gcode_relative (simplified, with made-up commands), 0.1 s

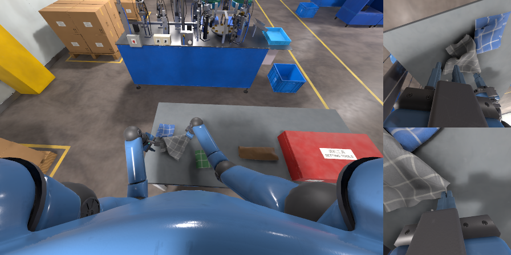R 545 14 837, 12 19 -97, 86 -51 0, 2. L 418 232 942, 12 -20 -97, 86 -46 20, 30. Base. Head 0 58. Camera 99 0 1682, 53 0 -85, 0 -100 0

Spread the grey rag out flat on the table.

T1 G91 G1 X4.5 Y-8.8 Z0.2 A1.5 B0.2 C-2.4 S0.0
T2 G91 G1 X-1.1 Y-6.0 Z0.5 A1.4 B-0.5 C-2.6 S30.0
